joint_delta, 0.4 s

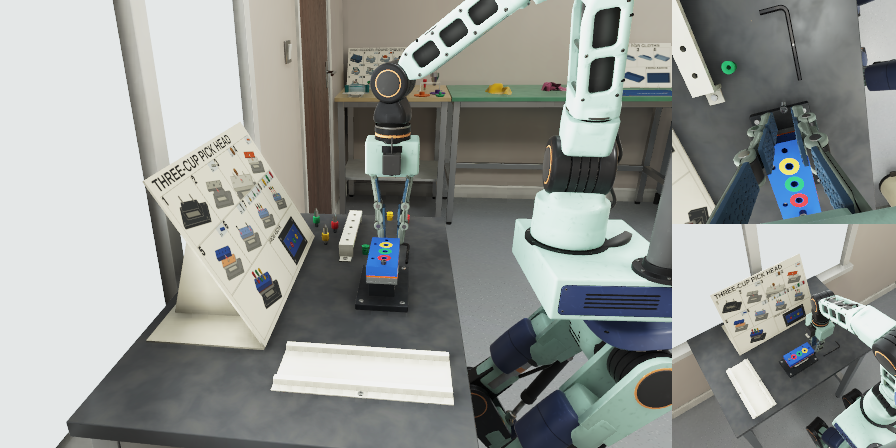R joints 98 -17 95 128 21 53 -104, 366 30 932, -1 0 -100, -100 5 1, 21. Torso joints 280. Camera 389 923 1314, 9 -92 -38, -100 -8 -2

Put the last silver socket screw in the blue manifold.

R565483565516531467474500
